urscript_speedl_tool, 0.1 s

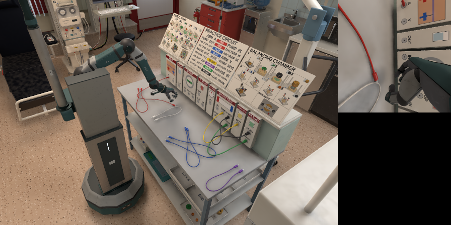R 47 1062 1435, 53 78 -32, 52 0 85, 15, tips 17 26 107, 17 68 108, 6 43 74. Base. Camera 1978, 0 64 77, 100 0 0

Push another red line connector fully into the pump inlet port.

speedl(in_tool([0.055, 0.003, 0.077, 0.02, -0.08, -0.05]), a=5)
rq_move(216)
set_thumb([0.000, 0.000, 0.000])
set_index([0.000, 0.000, 0.000])
set_middle([0.000, 0.000, 0.000])
set_base([0.000, 0.000, 0.00])
